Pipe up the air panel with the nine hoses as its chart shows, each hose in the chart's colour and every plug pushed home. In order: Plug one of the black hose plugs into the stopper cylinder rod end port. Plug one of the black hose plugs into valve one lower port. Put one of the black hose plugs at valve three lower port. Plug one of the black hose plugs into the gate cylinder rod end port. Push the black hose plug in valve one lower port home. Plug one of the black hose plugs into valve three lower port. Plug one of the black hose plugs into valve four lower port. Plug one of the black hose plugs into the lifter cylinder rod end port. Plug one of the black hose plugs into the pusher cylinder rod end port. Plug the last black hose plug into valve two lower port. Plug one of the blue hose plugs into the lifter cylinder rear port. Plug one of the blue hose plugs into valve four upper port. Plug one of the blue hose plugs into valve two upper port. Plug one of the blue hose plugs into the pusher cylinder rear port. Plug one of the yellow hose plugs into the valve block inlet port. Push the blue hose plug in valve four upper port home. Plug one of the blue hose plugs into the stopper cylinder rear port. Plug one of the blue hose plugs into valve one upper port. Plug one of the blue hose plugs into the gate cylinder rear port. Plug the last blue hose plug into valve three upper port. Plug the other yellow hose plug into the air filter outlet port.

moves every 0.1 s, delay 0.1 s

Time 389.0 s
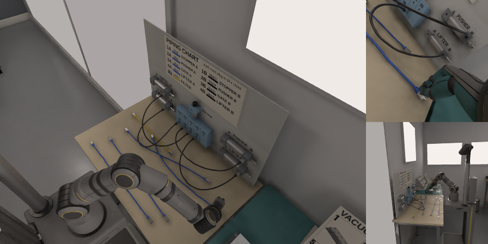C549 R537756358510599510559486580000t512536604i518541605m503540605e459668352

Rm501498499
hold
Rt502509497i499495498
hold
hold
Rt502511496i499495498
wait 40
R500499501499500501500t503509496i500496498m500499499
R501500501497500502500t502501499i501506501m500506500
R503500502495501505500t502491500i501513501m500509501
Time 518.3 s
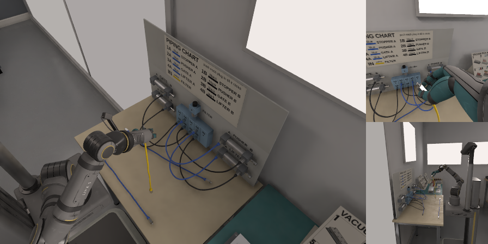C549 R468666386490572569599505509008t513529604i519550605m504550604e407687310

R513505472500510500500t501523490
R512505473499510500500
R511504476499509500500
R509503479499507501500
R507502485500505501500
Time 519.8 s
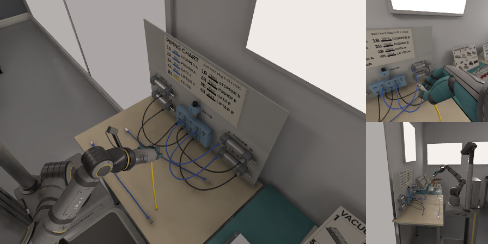C549 R475668372502572570599506491008t512529604i519549605m504550605e400689308

hold
hold
hold
hold
hold
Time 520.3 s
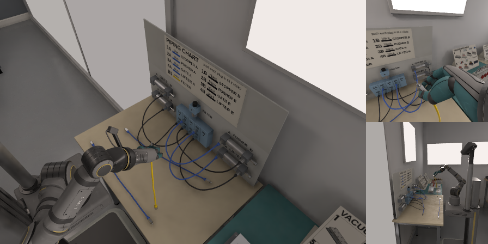C549 R475668372502572570599506491008t512529604i519549605m504550605e400689308

hold
hold
hold
hold
Rt504523490
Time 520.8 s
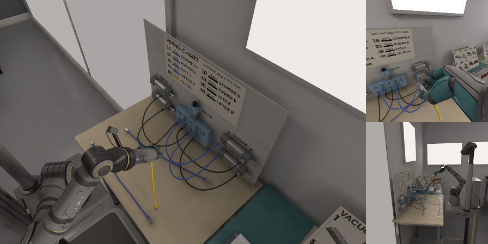C549 R475668372502572570599506491008t512529604i519549605m504550605e400689308

hold
hold
hold
hold
hold
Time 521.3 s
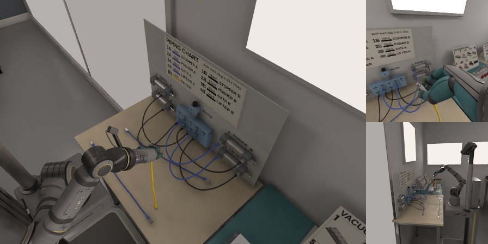C549 R475668372502572570599506491008t513529604i519550605m504550605e400689308

hold
hold
R502501503500501500500
R503502504500502500500
R506504508500505501500
R509506512500508501500e501493502
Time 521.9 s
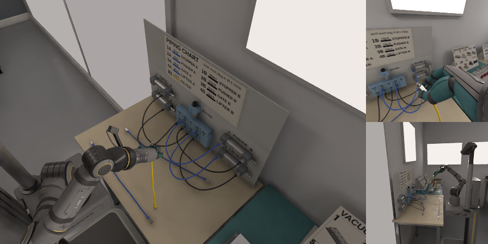C549 R475669373503571570599507489008t513529604i519550605m504550605e400688308

R512508516499511502500
R514510518499513502500
R515511519499514502500
R515511519500515502500
R515511520500515502500
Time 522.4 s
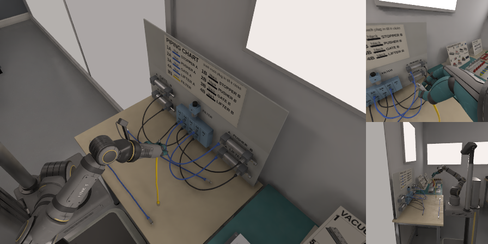C549 R480672379512572568596509474008t513529604i519550605m504550605e400684309

R516511520500515503500
R516511520500514503500
R516511520500513503500
R516512521500511502500e512480516
R517512522499509502500
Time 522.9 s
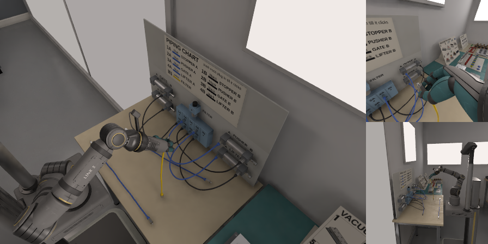C549 R487678387523573564588513454007t513529604i519550605m504550605e402672316

R518513523499507503500
R518513524499505503500
R518513524500504503500
R519514524500504503500
R519514524500504503500
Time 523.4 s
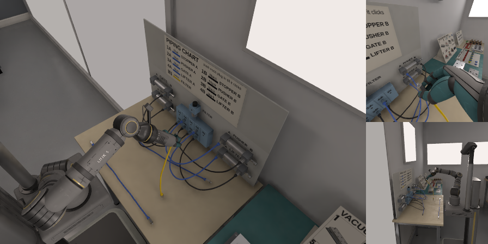C549 R494683396524575562584517448007t513529604i519550605m504550604e409666323

R519514524500504503500
R519514524500504503500
R518515523499504503500
R518517522499503503500e521496522
R516521522498502504500
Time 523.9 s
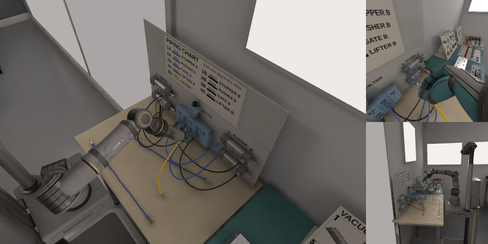C549 R501688405524576560580520444007t513529604i519550605m504550604e415662331

R514525520498501505500
R513528519497500506500
R512530518497500506500
R511531517496500507500
R511532517496500507500e524510518
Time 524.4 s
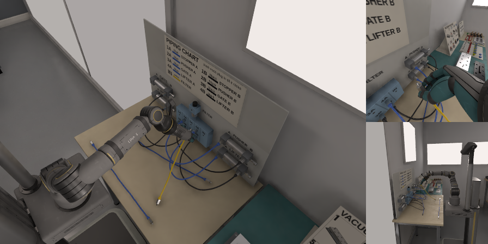C549 R506699413519580558578524442007t513529604i519550605m504550604e424663339

R511532517496499508500
R511533518496500508500
R510533518496501508500
R508534518496503509500
R508535517496504510500
